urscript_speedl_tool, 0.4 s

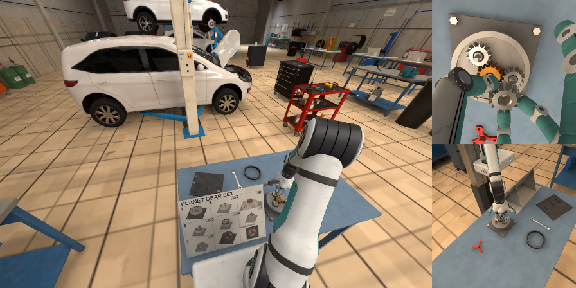R 375 760 496, -1 100 0, 56 0 83, 34, tips 0 -24 146, 89 -29 145, 15 21 146, -15 20 146, -89 -29 145. Base. Camera 883, 0 63 78, 100 0 0

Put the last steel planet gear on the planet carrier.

speedl(in_tool([-0.118, -0.008, 0.032, -0.01, 0.00, 0.05]), a=5)
rq_move(225)
set_thumb([0.000, 0.000, 0.000])
set_index([0.000, 0.000, 0.000])
set_middle([0.000, 0.000, 0.000])
set_ring([0.003, 0.002, -0.001])
set_little([0.000, 0.000, 0.000])
set_base([0.000, 0.000, 0.000])
